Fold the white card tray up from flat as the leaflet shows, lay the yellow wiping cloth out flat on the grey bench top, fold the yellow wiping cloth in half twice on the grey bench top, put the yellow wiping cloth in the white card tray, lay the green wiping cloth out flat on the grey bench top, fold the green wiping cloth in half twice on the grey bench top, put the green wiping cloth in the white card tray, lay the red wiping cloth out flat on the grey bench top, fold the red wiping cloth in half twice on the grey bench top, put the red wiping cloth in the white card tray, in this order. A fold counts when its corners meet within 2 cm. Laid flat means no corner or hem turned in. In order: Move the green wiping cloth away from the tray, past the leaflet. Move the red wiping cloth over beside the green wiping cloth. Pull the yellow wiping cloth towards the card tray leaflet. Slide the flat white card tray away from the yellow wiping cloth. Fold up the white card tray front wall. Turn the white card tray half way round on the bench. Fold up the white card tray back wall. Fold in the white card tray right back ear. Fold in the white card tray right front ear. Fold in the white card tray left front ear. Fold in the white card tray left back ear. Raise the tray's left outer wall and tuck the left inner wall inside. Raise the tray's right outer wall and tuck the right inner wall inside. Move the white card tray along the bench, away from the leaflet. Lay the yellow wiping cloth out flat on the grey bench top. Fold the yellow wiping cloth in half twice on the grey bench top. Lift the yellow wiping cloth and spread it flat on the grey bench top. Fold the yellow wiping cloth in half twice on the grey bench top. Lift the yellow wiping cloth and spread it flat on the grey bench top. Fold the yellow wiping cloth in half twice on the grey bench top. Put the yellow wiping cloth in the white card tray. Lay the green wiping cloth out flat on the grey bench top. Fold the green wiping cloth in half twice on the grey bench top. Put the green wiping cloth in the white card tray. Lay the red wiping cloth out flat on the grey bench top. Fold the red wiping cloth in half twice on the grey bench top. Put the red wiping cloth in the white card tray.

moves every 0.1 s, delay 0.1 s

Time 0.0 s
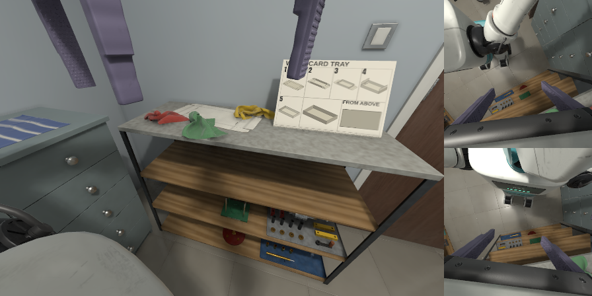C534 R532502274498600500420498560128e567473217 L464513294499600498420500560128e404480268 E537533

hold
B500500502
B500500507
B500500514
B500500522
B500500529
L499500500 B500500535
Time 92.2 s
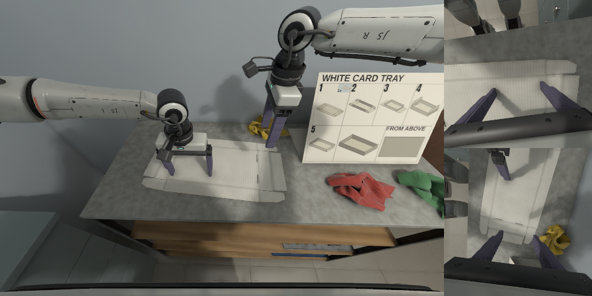C549 R537579334499600503503497600080e597510287 L478614315500600499400500503120e407526290 E500549

hold
R499501501
hold
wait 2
R485512512499501500500
R471523524498503500500
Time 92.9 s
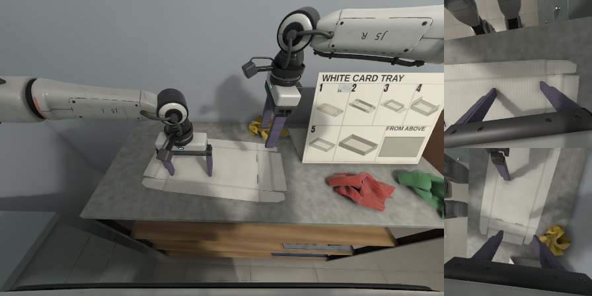C549 R537580334499600503503497600080e596510288 L478614315500600499400500503120e407526290 E500549

R467527526498503500500e459513520
R470525523499503500500
R475524519500503500500
R481524517500503500500
R487522512500503501500
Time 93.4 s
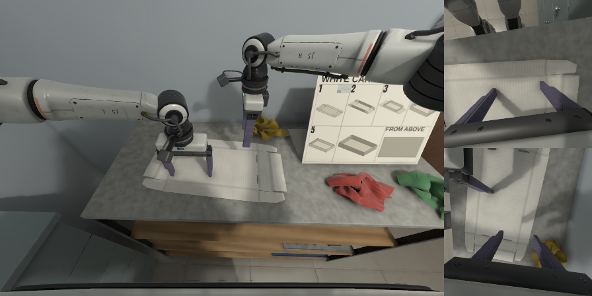C549 R522593346499600499508501600080e576518297 L478615315500600499400500503120e407526291 E500549

R491521507500503501500
R495521504500502500500
R498521502
R500519502
R500516502
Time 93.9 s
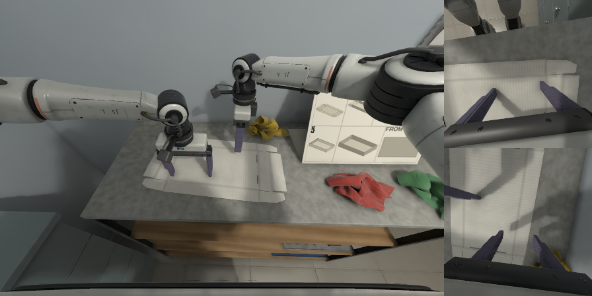C549 R518604349499600498512502599080e570526299 L478615315500600499400500503120e407526291 E500549

R500512501
R500509500
R500506500
R500504500
hold
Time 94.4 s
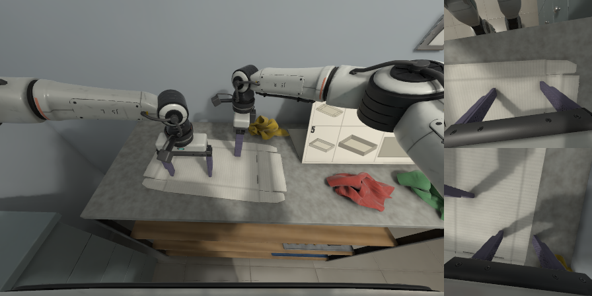C549 R518610350499600499512502599080e569529299 L478615315500600499400500503120e407526291 E500549

hold
R500502498
R500502496
R500502495
R500502495
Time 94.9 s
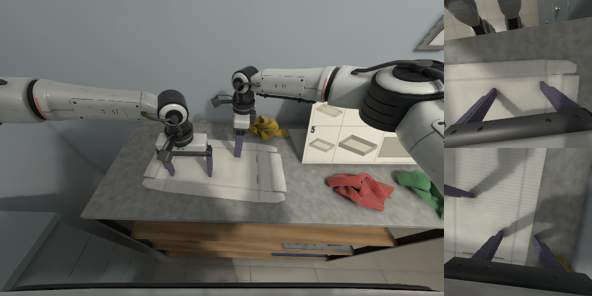C549 R518610349499600499512501599081e570529299 L478615315500600499400500503120e407526291 E500549

R500502495
R500502496
R499502497
R499502497
hold
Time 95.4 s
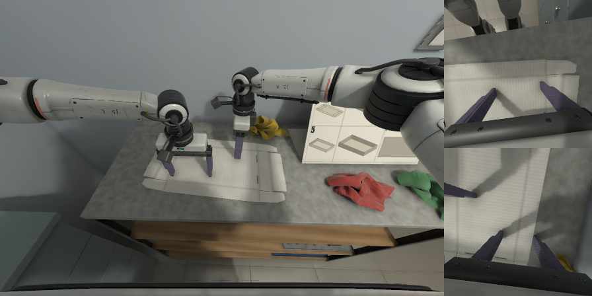C549 R518611347499600500512500599081e571528299 L478615315500600499400500503120e407526291 E500549

R500500498
R500499498
R499498498
R499496499
R499496498
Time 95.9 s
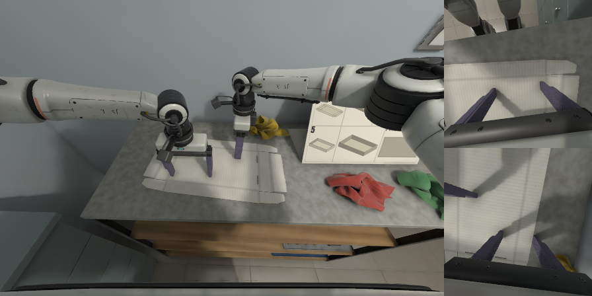C549 R518610347499600499512501599081e572528299 L478615314500600498400500503120e407526290 E500549

R499495500
R499495500
R500495499
R500495498
R500495498
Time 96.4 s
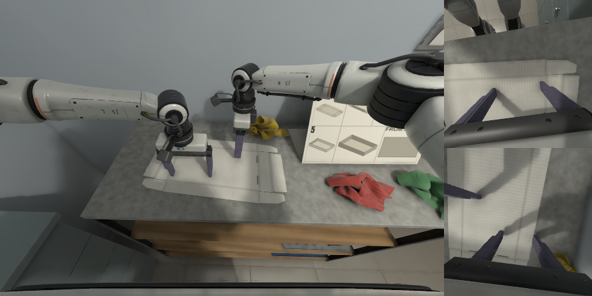C549 R517607346499600499512501599080e572526299 L478615314500600498400500503120e407526291 E500549

R499495498
R499496497
R499497497
R500498498
hold
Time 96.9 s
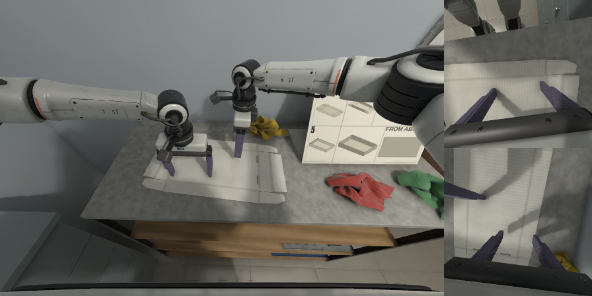C549 R517605344499600499512501599080e573525298 L478615314500600498400500503120e407526291 E500549

hold
hold
R488502508499500500500
R477503514 L499509499
R475503514499501500500 L500510499
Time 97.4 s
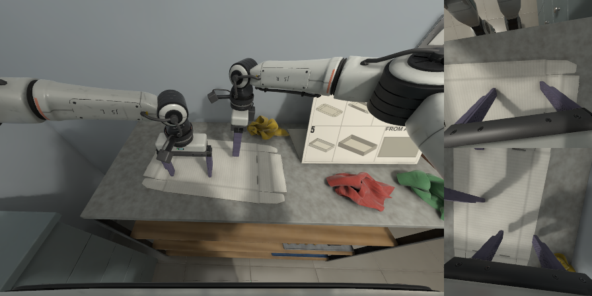C549 R514605346498600498512502599080e571525299 L478615314500600499400500503120e407526291 E500549

R479503513 L500510500
R485504510
R490506506499500500500
R496508503
R498510500
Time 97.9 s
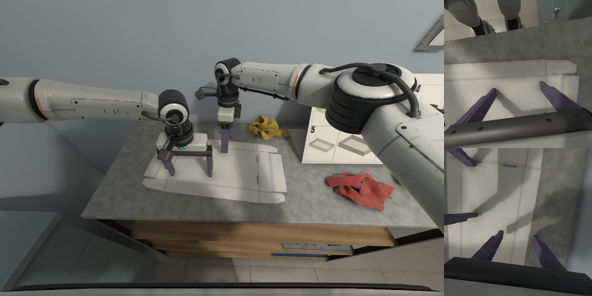C549 R505607351499600496513504599080e556530300 L478615315500600498400500503120e408526291 E500549

R500511500
R500510500
R500506499
R499503498
R499503496
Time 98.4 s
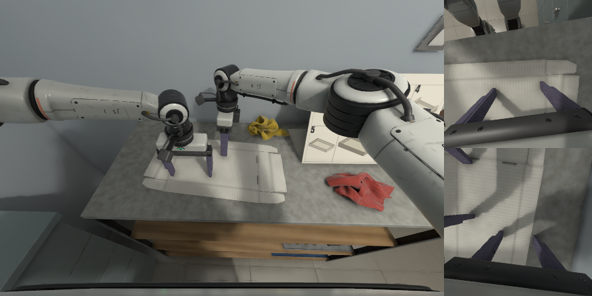C549 R505610350499600497513503599081e556532300 L478615315500600498400500503120e408526291 E500549

R499503494
R499503493
R499503494
R499503494
R499503493
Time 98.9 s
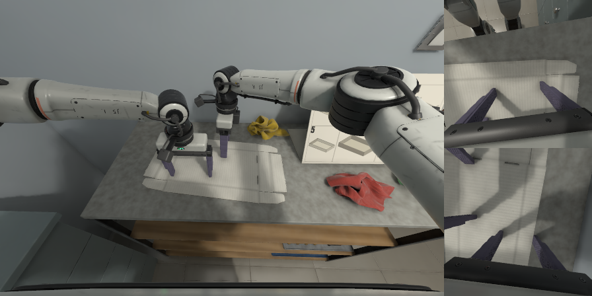C549 R505610349499600498513502599082e558531300 L478615315500600498400500503120e408526291 E500549

hold
hold
R499502494
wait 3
R498501494
R498500494
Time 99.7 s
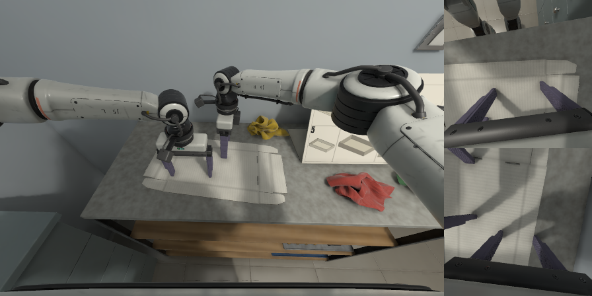C549 R505610348499600498513502599083e559531300 L478615314500600498400500504120e408526291 E500549

R498499494
R497499494
R497499495
R497498495
R499498497
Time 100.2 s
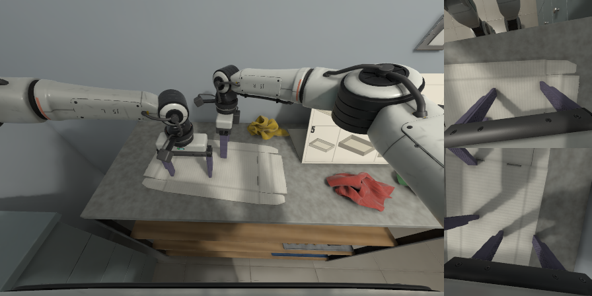C549 R504609347499600497513503599080e559530300 L478615314500600498400500504120e407526291 E500549

R500498500
R500498500
R500497500
R500496500
hold
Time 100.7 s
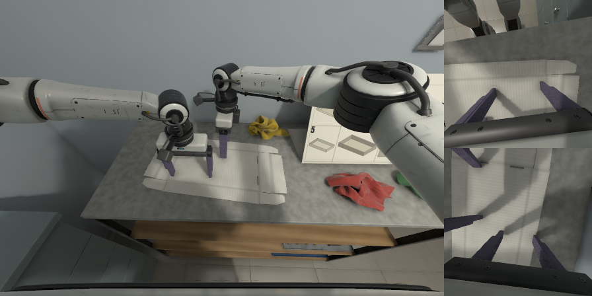C549 R504608346499600496513504599080e559529300 L478615314500600498400500504120e408526291 E500549

hold
hold
hold
R501501507500501500500 L500508501
R502501512501501500500 L500506500500499500500
R502502511 L500504500
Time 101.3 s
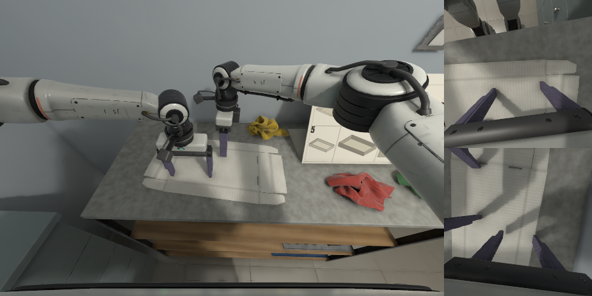C549 R505607347498600497514504599080e559529300 L478615314500600498400500504120e408526291 E500549

R502502507501500500500 L500503500500500500500
R501503504
R501505502
R500508500
R500509499
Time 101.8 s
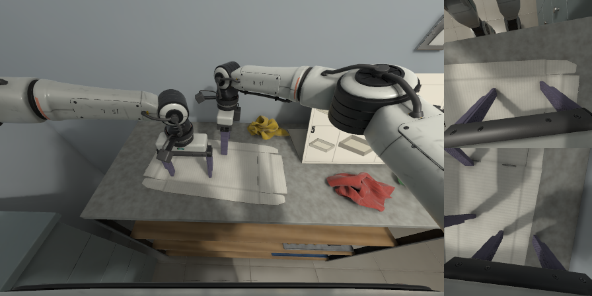C549 R505609350498600498514502599080e557530299 L478615314500600498400500504120e407526291 E500549

R500506499
hold
hold
R500501497
R499501494
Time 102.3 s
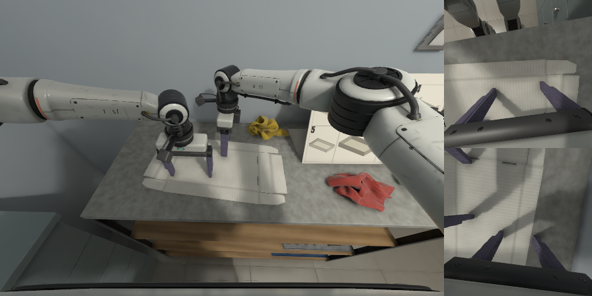C549 R505610349498600498514502599081e558531299 L478615314500600498400500504120e407526291 E500549

R499501492 L500503499
R499501491 L499503498
R498501489 L499503496
R497501487 L498503495
R497501486e505493499 L498503492
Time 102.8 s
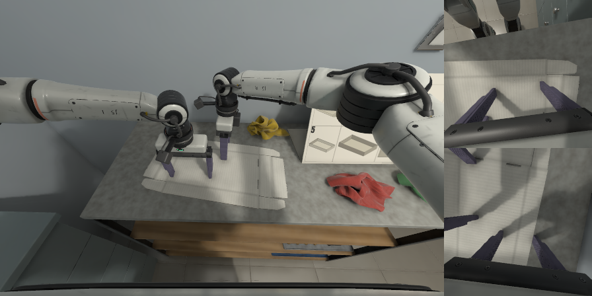C549 R505610345499600499514501599081e561530299 L478615313500600498400500505120e407526290 E500549

R497501486499500500500 L498503490
R497500485 L497503488
R497500484 L497503486
R497501484 L497503484
R498501484 L497502482
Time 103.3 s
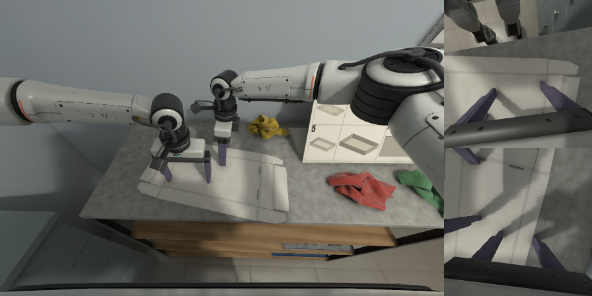C549 R503609337499600499514501599081e564525299 L477614307500600498400500505120e405525289 E500549

R498501483 L496502480e495497497
R498501483 L496502480
R497501482 L496502479
R497502482 L497502477
R497501481 L497502475
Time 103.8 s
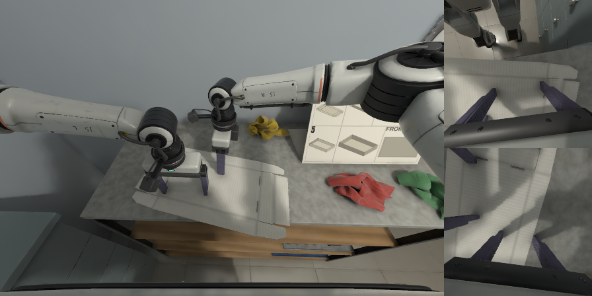C549 R502610329499600499514501599081e567524299 L476615297500600499400500504120e401525287 E500549

R498501481 L497502476
R499501487 L498502484
hold
L500502499
hold
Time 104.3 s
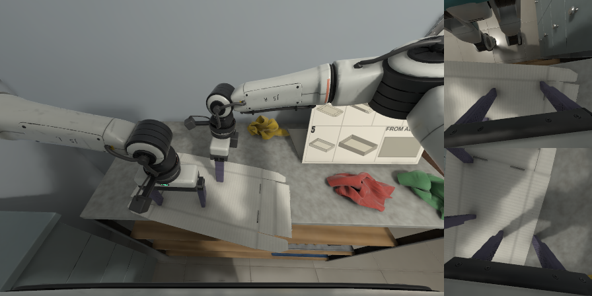C549 R502610323499600499514501599081e568522298 L475615289500600498400500504120e399525286 E500549

R500500500 L500501500
R500495502 L500495500
R500490504 L500488501500499500480
R499487505501502500500 L498483502500495500500
R497488505502504500500 L495484502500490500460
